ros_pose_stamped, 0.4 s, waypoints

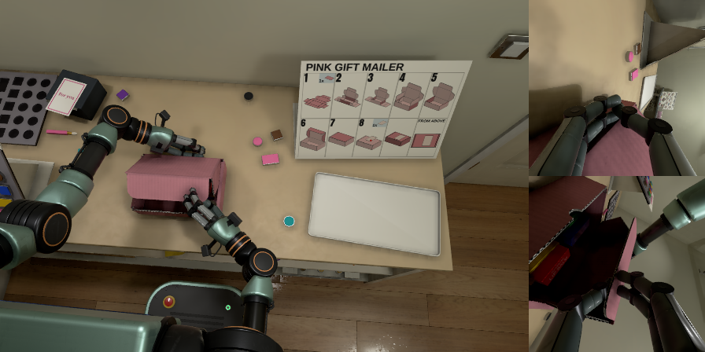R 395 -66 155, 66 75 1, -37 31 88, 0, tips 0 -8 145, 12 8 146, -12 6 146. L 551 -44 68, -1 -84 -54, -1 -54 84, 0, tips 0 2 143, 12 -3 145, -12 -3 145. Base. Camera 152 -262 1004, 34 3 -94, 9 -100 0
right_pose: {position: {x: 0.3947, y: -0.0660, z: 0.1551}, orientation: {x: 0.077, y: 0.699, z: 0.584, w: 0.405}}
right_gripper: {position: 0.0000}
right_thumb: {thumb_x: 0.0000, thumb_y: -0.0082, thumb_z: 0.1453}
right_index: {index_x: 0.0115, index_y: 0.0077, index_z: 0.1461}
right_middle: {middle_x: -0.0115, middle_y: 0.0059, middle_z: 0.1457}
left_pose: {position: {x: 0.5508, y: -0.0440, z: 0.0680}, orientation: {x: 0.879, y: -0.009, z: -0.003, w: 0.477}}
left_gripper: {position: 0.0000}
left_thumb: {thumb_x: 0.0000, thumb_y: 0.0019, thumb_z: 0.1432}
left_index: {index_x: 0.0115, index_y: -0.0026, index_z: 0.1450}
left_middle: {middle_x: -0.0115, middle_y: -0.0028, middle_z: 0.1452}
base: {forward: 0.0000, left: 0.0000, turn_left: 0.000}

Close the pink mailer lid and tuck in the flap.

right_pose: {position: {x: 0.4069, y: -0.0646, z: 0.1422}, orientation: {x: -0.014, y: 0.672, z: 0.538, w: 0.508}}
right_thumb: {thumb_x: 0.0000, thumb_y: 0.0137, thumb_z: 0.1333}
right_index: {index_x: 0.0115, index_y: -0.0113, index_z: 0.1381}
right_middle: {middle_x: -0.0115, middle_y: -0.0081, middle_z: 0.1397}
left_pose: {position: {x: 0.5492, y: -0.0451, z: 0.0672}, orientation: {x: 0.879, y: -0.009, z: -0.001, w: 0.477}}
left_thumb: {thumb_x: 0.0000, thumb_y: -0.0114, thumb_z: 0.1353}
left_index: {index_x: 0.0115, index_y: 0.0084, index_z: 0.1397}
left_middle: {middle_x: -0.0115, middle_y: 0.0088, middle_z: 0.1398}
base: {forward: -0.0002, left: 0.0000, turn_left: 0.000}
